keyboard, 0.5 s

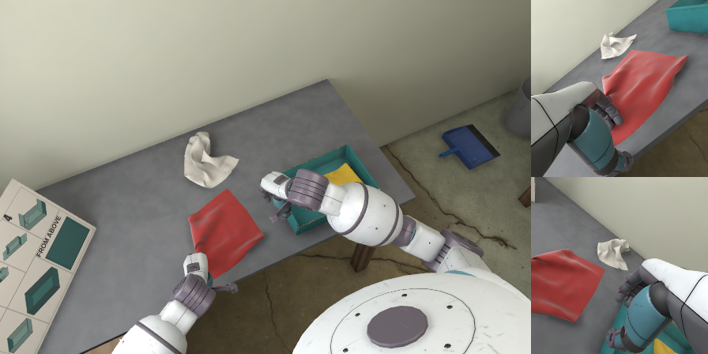R -7 1121 583, 2 100 -3, -55 4 83, 52, tips 21 21 153, 30 94 155, 6 94 155. L -225 1246 401, 0 100 -3, 31 -3 -95, 52, tips 21 -22 153, 30 -94 154, 6 -94 154. Base. Camera 2007, -3 85 52, 100 4 0

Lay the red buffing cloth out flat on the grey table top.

R> a24 f26 s12 L> index 0 -1 1
